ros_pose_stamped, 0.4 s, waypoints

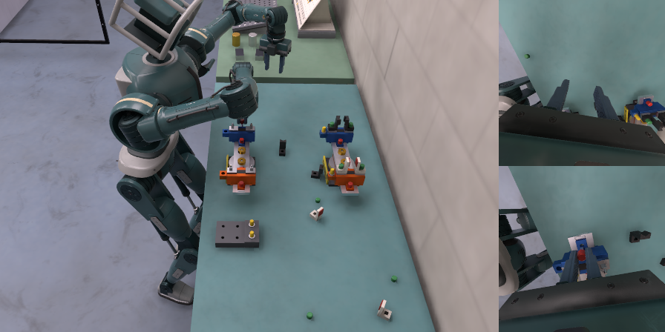R 269 115 129, -1 0 -100, 97 25 -1, 15. L 337 337 229, 1 0 -100, 98 -17 1, 47. Base. Camera 581 -1073 1110, -16 69 -70, 97 24 2
right_pose: {position: {x: 0.2693, y: 0.1146, z: 0.1295}, orientation: {x: -0.613, y: -0.790, z: 0.002, w: 0.003}}
right_gripper: {position: 0.0147}
left_pose: {position: {x: 0.3374, y: 0.3370, z: 0.2294}, orientation: {x: 0.766, y: 0.643, z: 0.002, w: 0.004}}
left_gripper: {position: 0.0468}
base: {forward: 0.0000, left: 0.0000, turn_left: 0.000}

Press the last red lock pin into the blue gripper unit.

right_pose: {position: {x: 0.2696, y: 0.1145, z: 0.1196}, orientation: {x: -0.612, y: -0.791, z: 0.000, w: 0.002}}
right_gripper: {position: 0.0005}
left_pose: {position: {x: 0.3373, y: 0.3369, z: 0.2294}, orientation: {x: 0.766, y: 0.643, z: 0.002, w: 0.004}}
base: {forward: 0.0000, left: -0.0001, turn_left: 0.000}
